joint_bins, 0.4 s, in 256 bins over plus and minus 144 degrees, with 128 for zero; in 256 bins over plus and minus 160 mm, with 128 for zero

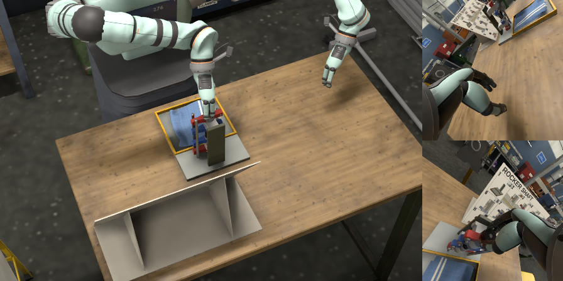R joints 135 29 -101 98 119 -93 142, 476 44 199, -1 1 -100, 94 -35 -1, 24, tips 14 20 104, 19 56 105, 3 57 105. L joints 67 110 -77 98 158 -58 -51, 433 460 102, 0 0 -100, -64 77 0, 40, tips 13 -13 104, 18 -65 105, 3 -66 105. Torso joints 221. Base. Camera 1533 -394 1549, -56 24 -79, 40 92 -1

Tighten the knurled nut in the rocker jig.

133 120 121 118 146 121 143 28 127 127 128 128 129 129 128 128 128 128 128 128 128 128 128 128 128 128 128 128 128 128 128 128 128 128 128 128 128 128
